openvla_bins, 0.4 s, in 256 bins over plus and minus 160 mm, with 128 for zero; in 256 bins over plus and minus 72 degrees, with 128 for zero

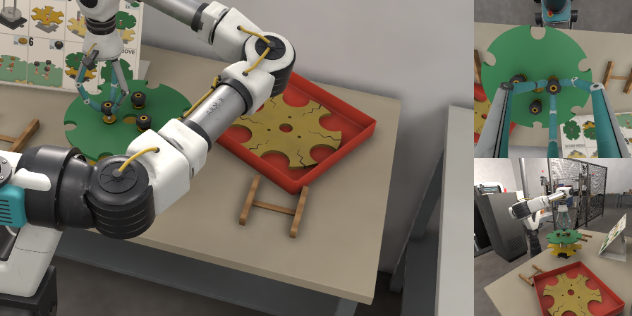R -287 -117 1450, -7 72 69, -75 -49 45, 25, tips 0 -18 198, 17 11 199, -16 10 199. Base. Camera 1140, 7 -73 -68

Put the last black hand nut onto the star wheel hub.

128 133 132 127 141 141 16 128 128 128 128 128 128 128 128 128 128 128 128
